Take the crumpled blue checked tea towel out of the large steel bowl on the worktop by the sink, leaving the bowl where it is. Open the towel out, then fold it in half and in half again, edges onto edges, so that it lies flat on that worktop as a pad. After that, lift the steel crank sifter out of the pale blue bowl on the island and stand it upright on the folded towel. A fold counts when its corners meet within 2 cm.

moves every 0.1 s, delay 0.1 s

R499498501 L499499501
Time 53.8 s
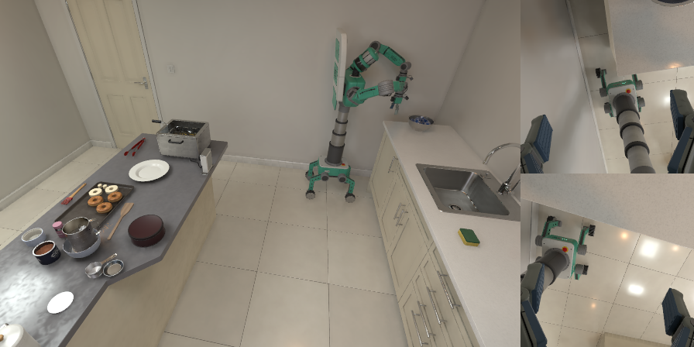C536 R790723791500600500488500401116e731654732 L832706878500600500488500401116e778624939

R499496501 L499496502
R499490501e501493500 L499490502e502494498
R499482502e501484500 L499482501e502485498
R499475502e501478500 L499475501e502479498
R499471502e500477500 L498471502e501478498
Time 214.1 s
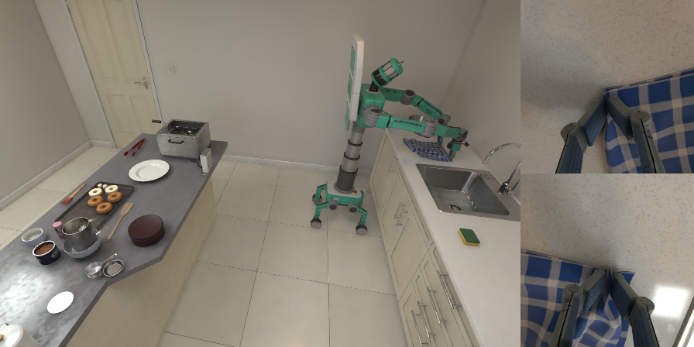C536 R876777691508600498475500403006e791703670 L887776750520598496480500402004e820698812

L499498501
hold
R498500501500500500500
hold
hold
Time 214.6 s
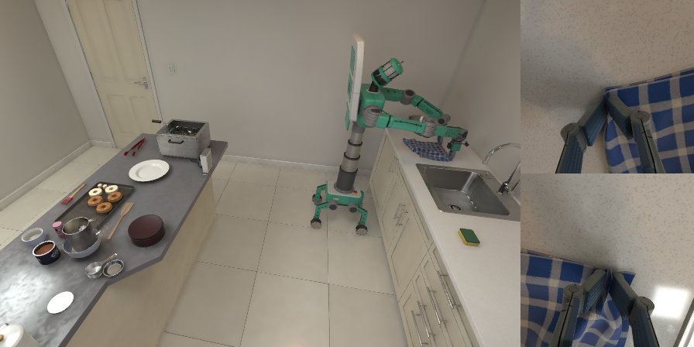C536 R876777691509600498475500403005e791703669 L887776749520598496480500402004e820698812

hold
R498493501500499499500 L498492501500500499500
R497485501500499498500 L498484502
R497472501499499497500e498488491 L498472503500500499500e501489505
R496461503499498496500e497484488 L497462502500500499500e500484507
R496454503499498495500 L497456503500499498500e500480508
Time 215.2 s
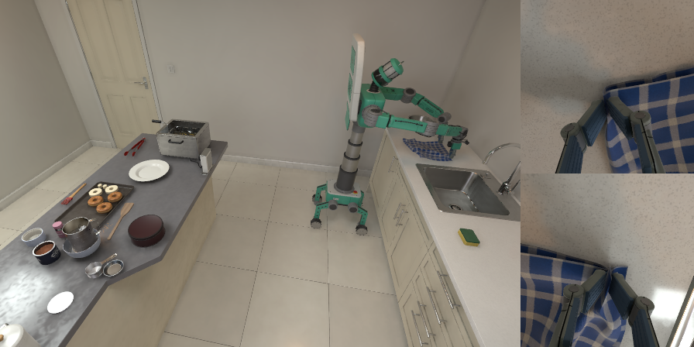C536 R876769692512599498477500403005e790697663 L887768750522598496480500402004e820692815

R495453503499498495500 L497454503
R496452503498498495500 L497454504500500499500
R497451504498498495500 L497452504499500498500
R497450504499499495500e497478497 L497451504499500497500
R496449505499499495500e497480498 L497449505499500496500
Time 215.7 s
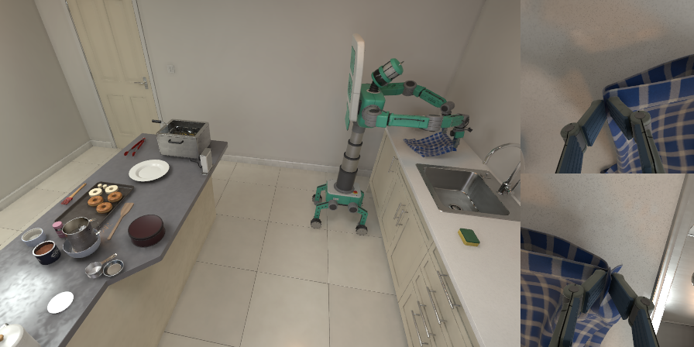C536 R875745693522598495480500402005e786682657 L886745751525597495481500402004e820676821

R497449505499499495500 L497449505499500496500e496479507
R497448505499500495500 L497449506499500496500e495479507
R497448506499500495500 L497449506499500496500e494479505
R498449506499500495500 L497448505499500496500e493479503
R498449505499500495500 L497449506500500496500e493481501
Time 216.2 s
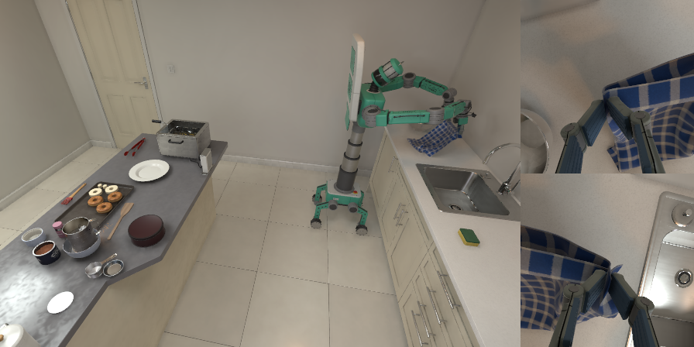C536 R874719695531595494481500402005e783670656 L885718753533594493481500402004e816663826

R499449505499500494500 L498450505500500496500e492482499
R500451504498500495500 L500451504499500495500e493483496
R502452503499500495500 L502452503499500495500e492484493
R504452503499500495500 L504452503499500496500e493487490
R505453502499500495500 L505453502499500496500e493489487
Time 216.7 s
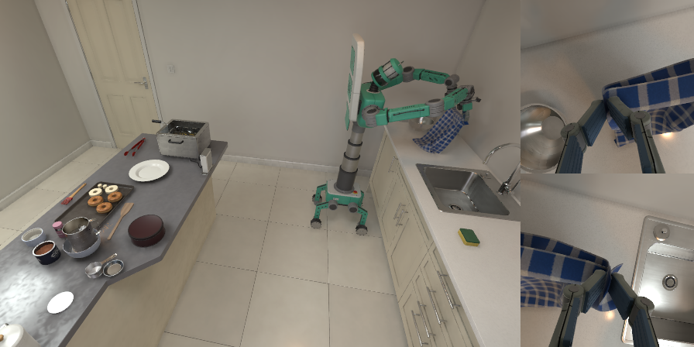C536 R874693697540592493481500402005e780658660 L885693755540591492481500402004e812652826

R505454502499500495500 L505454503499500495500e492489486
R505454502499500495500 L505454503499500495500e492490484
R504455503499500495500 L504455503499500495500e493491481
R504458503499500496500 L503458502499500496500e492493479
R502468502499500497500 L502469502500500497500e494497480
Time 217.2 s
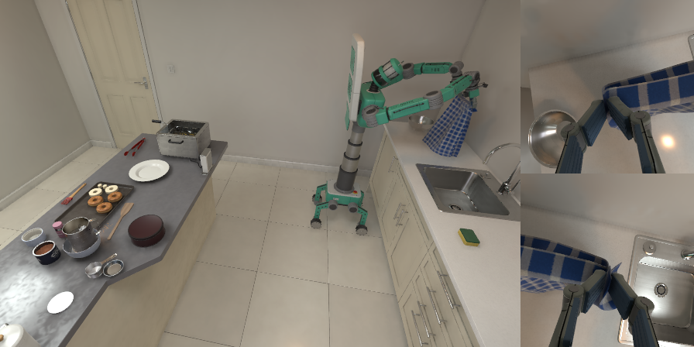C536 R878670698547588492481501402005e779650670 L889669756547588491481500402004e807646820

R501478501499500497500 L502478501500500497500
R500490500 L500490501
R499496500
L498499501
hold
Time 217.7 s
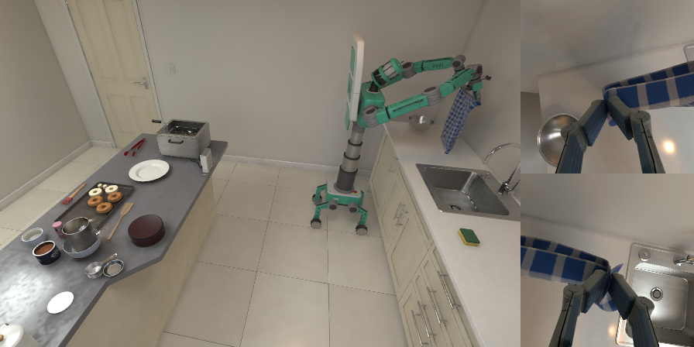C536 R879662698549587491481500402005e779648673 L890662756549586491481500402004e805644817

hold
hold
hold
hold
hold
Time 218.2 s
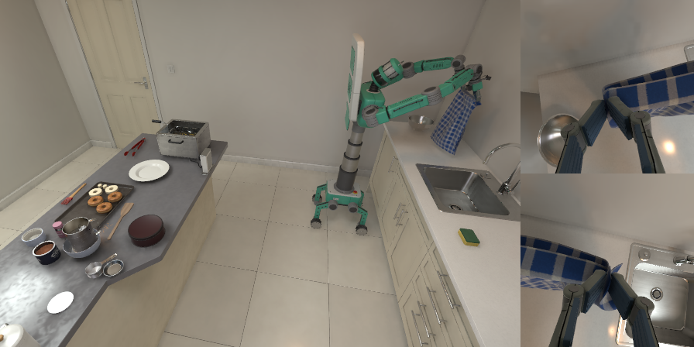C536 R879662698549587491481500402005e779648673 L890662756549586491481500402004e805644817

hold
hold
hold
hold
hold
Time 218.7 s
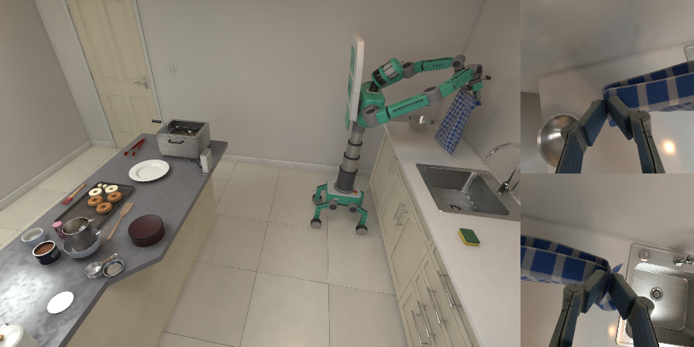C536 R879662698549587491481500402005e779648673 L890662756549586491481500402004e805644818

hold
hold
R497499501 L497499501
R492501501 L493501502
R486504503 L487504504
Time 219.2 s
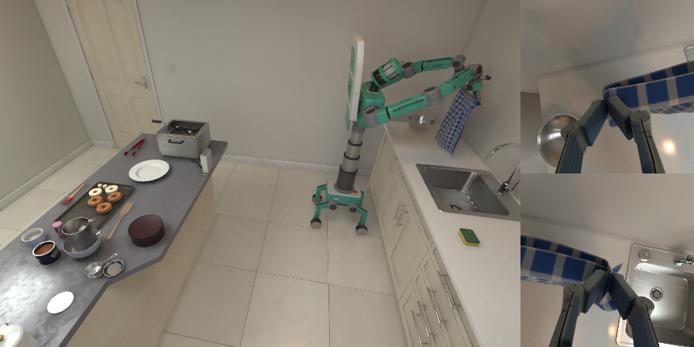C536 R879663699549587491481500402005e779648672 L890662756549586491481500402004e805644819

R476508505 L477508507
R467512507500500501500 L468512508
R462514507e489502471 L463515509e500497534
R461516508e489504474 L462517509499499501500e500499530
R462519508e490504476 L463519508500499502500e499500526
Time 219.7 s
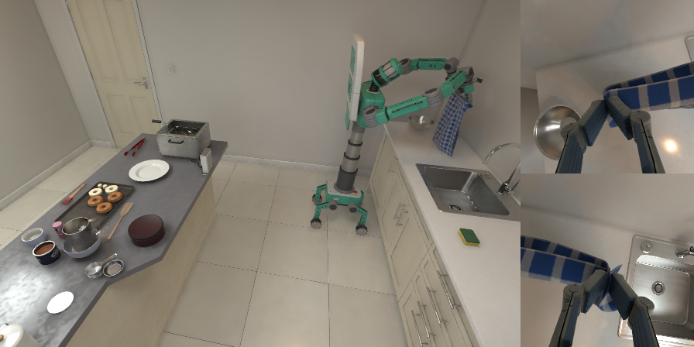C536 R865669701550586490481500402005e772647656 L876669759550586491481500402004e804640837

R463521508500500502500e490503479 L463521508500500502500
R463521507500500503500e492504482 L463520507500500502500
R463521507e492505484 L463521508500500503500
R463521508501500503500e493505485 L463521508
R463522508501501503500e494505487 L464521508501500503500
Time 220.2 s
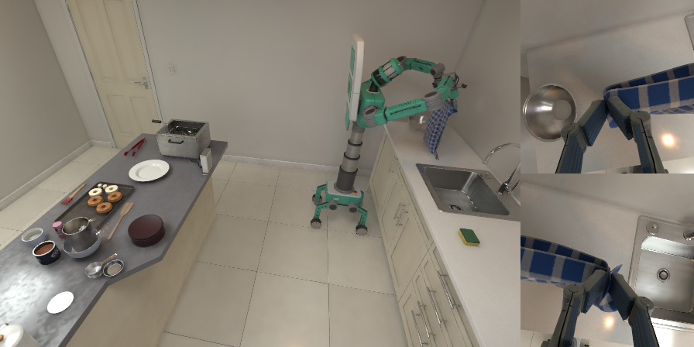C536 R846680705548587490481499402005e766648645 L857681763548587491481500402004e802639849

R464522507501501504500e495505489 L465521507501500503500
R465523507501500504500e496506490 L465524507501500504500
R465524507501499505500e497506491 L465524507501500505500
R465524507501500505500e498506492 L466524507501500505500
R466524507501500505500e499507494 L466525507501500505500
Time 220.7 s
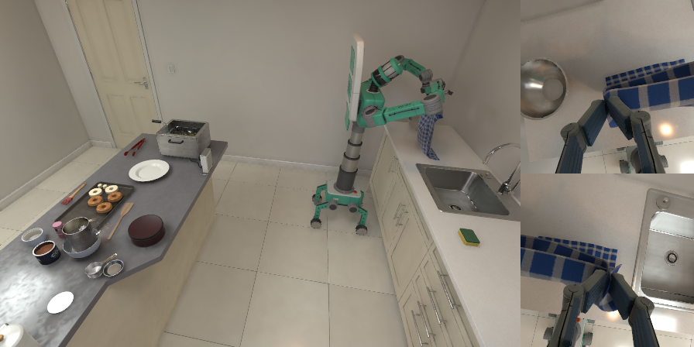C536 R827693708542590492481500402005e762650639 L839693766543590492481500402004e801640855

R466524508501500505500e500507495 L466525508501500506500
R467523507501500505500e501507496 L467524507501500506500
R469521507501500505500e501506497 L470521506501500505500
R476516505501500504500e502506498 L476516505
R484510503500500503500 L484510504501500502500
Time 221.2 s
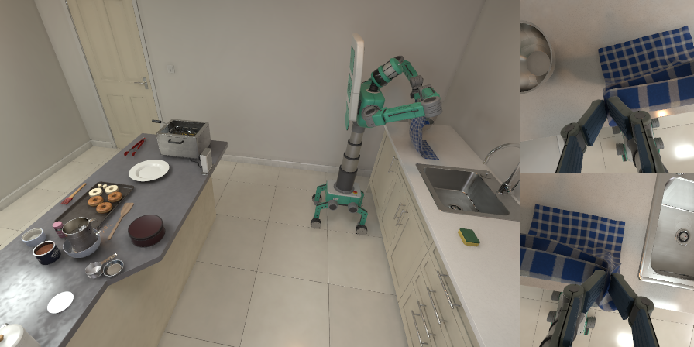C536 R811706712535593493481500402005e762653637 L823706769535593493481500402004e801641857

R492504502 L492503502
L497500501500500501500
hold
hold
hold
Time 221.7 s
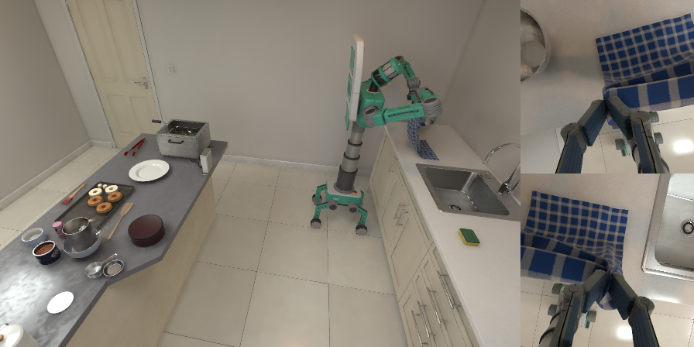C536 R808708712533594493480500402005e762653637 L820708770534594493481500402004e801641857

hold
R499498500 L499499500
hold
hold
R499498500
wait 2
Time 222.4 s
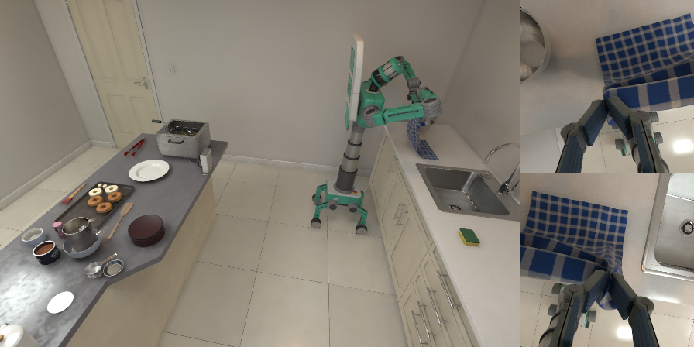C536 R808708712533594493480500402005e762653636 L820708770534594493481500402004e802641857

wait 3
R498504501 L498503501
R497510501500500501500 L497510501500500501500
R496519501501500502500 L496519502501500502500
R496526501501500502500 L496525502501501503500
R501530500501499503500e510519498 L501529500501501503500e512516495
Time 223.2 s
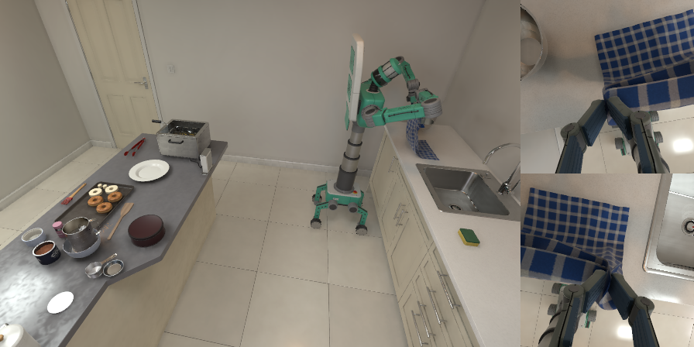C536 R808714712532595494480500402005e764656636 L819714770532595494481500402004e803643855

R508530499501499503500e512522499 L507530499501500503500e514520494
R515530498501500503500e512521500 L515530498500500504500
R519529496501500503500e511518502 L520529497500500504500
R521528496501500504500e512520503 L522528497501500503500
R522528496501500504500e512521504 L521528496501500503500
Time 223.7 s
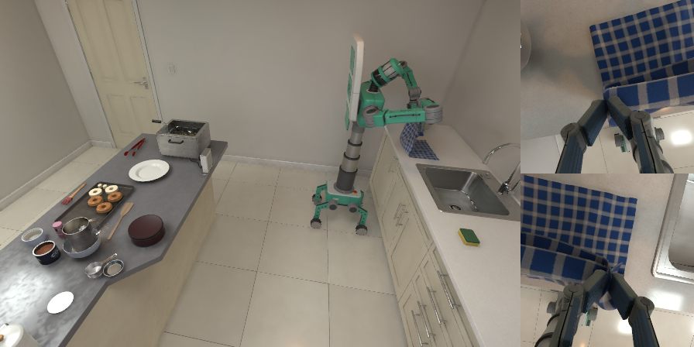C536 R815731711526597495481500402005e769666637 L826731769525597495481500402004e811654852

R522526496501500503500e511518505 L521526496500500503500
R522525496501500503500e511518506 L522526496500500503500
R521524496501500503500e511519506 L522524496500500503500
R521523496501500504500e511519507 L522523496501500503500
R522522495501500504500e512518510 L522522496501500503500
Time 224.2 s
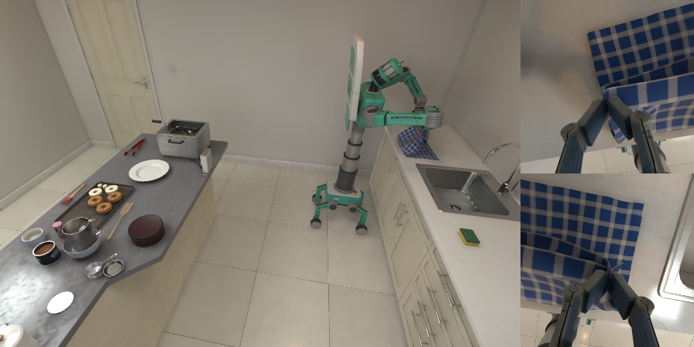C536 R827745709518598497481500402005e775675640 L838745767519598497481500402004e816664847

R522522495500500504500e511517510 L521522496500500503500
R521522496501500503500e511519510 L521522496500500503500
R521521497501500503500 L521522496500500502500
R521520496501500503500 L521521496500500502500
R519519496500500503500 L519519497500500502500
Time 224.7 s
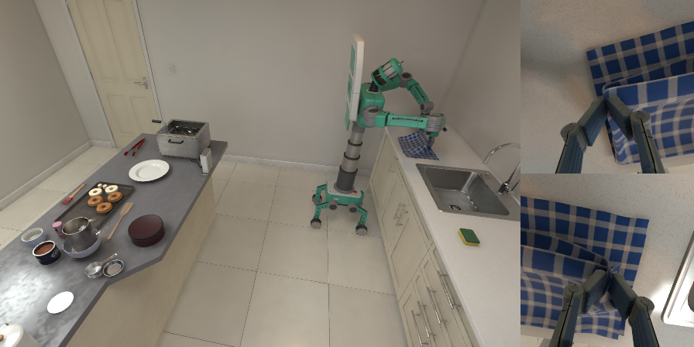C536 R839758706510599498481500402005e780684645 L850758764513599498481500402004e820674841

R514515498500500503500 L514514498500500502500
R509509498 L509508499500500501500
L504503500
R499499500
hold
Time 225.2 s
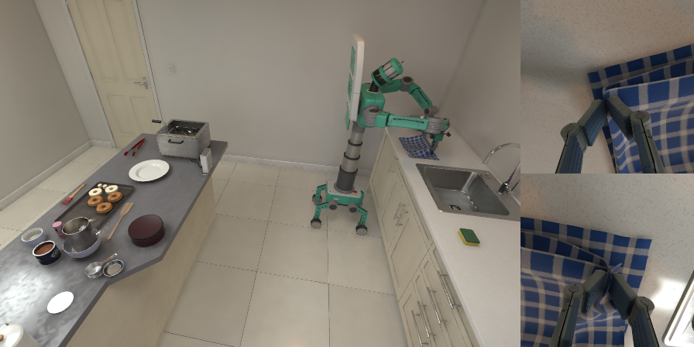C536 R845764705507600498481500402005e783687648 L856764763510599498481500402004e821678838

hold
hold
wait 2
R497494501500500499500 L496494500
R495488501500500498500 L494488501500500499500e499497503
R491479501500500496500 L491479502500500497500e498492506
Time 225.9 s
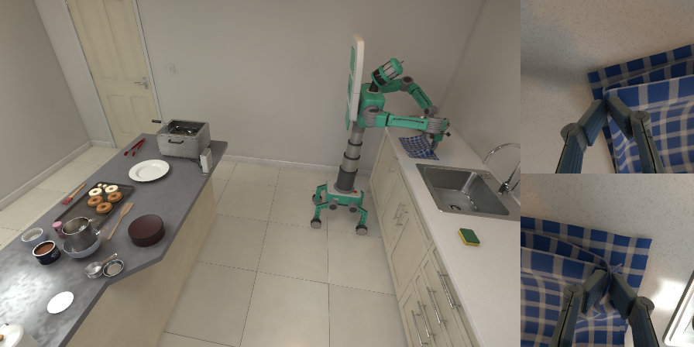C536 R844763705508600498481500402005e782685647 L856763763510599498481500402004e820677839

R488473502499500495500e493489491 L488473502500500496500
R487468503498500494500 L486469503499500495500
R486468502498500493500 L486468503499500494500
R487468502498500492500 L487468503499500492500
R488471502499500491500e491486492 L488470503498500492500e492480509
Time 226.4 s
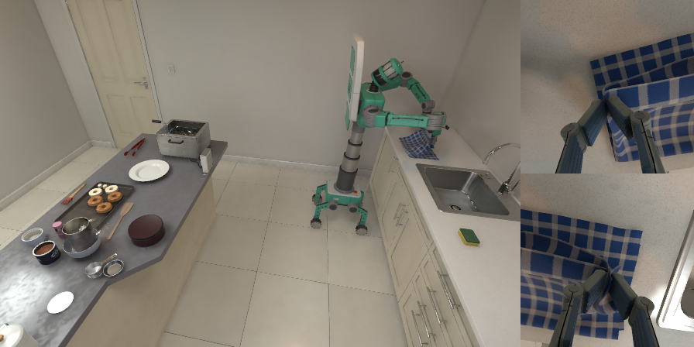C536 R839748706519598496481500402005e777675642 L850748764520598497481500402004e817665844

R491477502499500493500 L491477502498500493500e495489508
R494485501499500495500 L494485501499500495500
R497492501 L498493501
R499497501
L499498501
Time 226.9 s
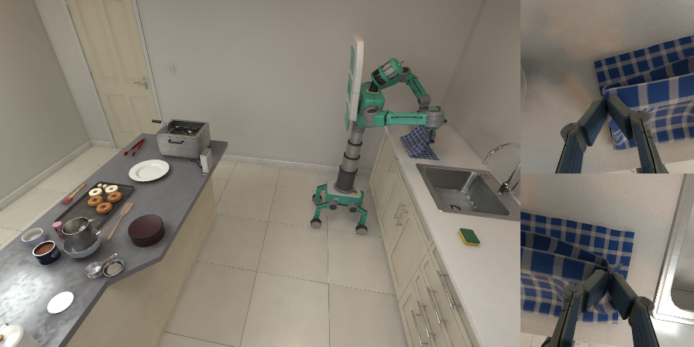C536 R835740707528596495481501402005e774672640 L847740765529596495481500402004e815661846

hold
hold
hold
hold
B499500500
B491500500
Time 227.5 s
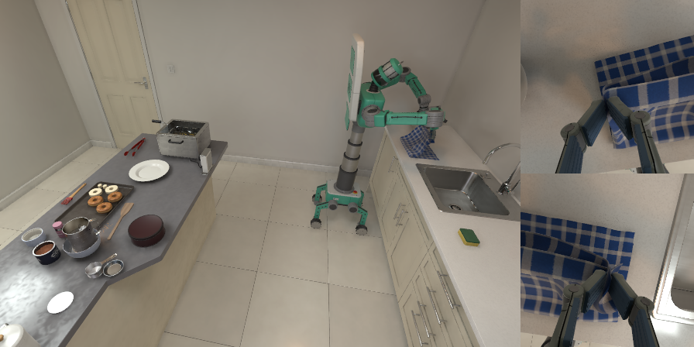C536 R836740707528596495481501402005e774672640 L847740765529596495481500402004e815661847

B477500500
B462500500
B451500500
B443500500
B440500500
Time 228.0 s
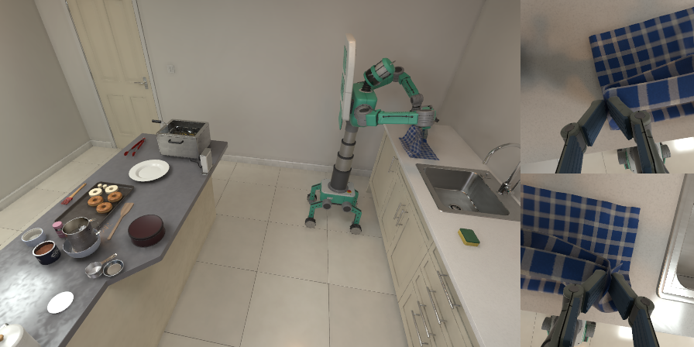C536 R815740711528596495481501402005e754672644 L826740769529596495480500402004e795661851

B442500500
B449500500
B459500500
B473500500
B488500500
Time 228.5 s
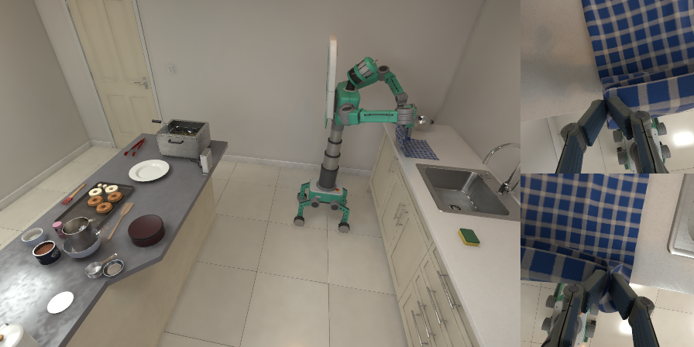C536 R791740716529596495481501402005e731672649 L802740773529596495481500402004e771661855

hold
hold
hold
hold
hold
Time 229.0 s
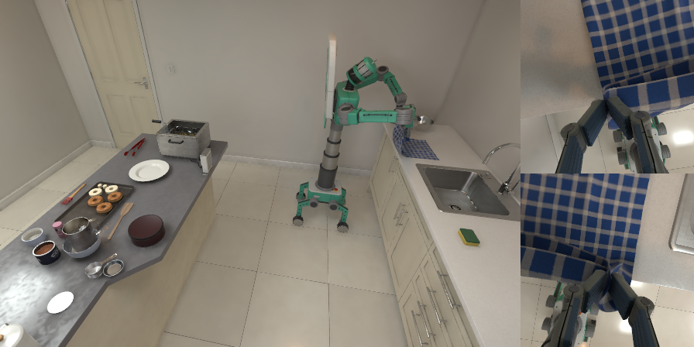C536 R792740716528596495481501402005e730672649 L803740773529596495481500402004e771661855

hold
hold
hold
hold
R495501501500500498500 L495502501500500498500
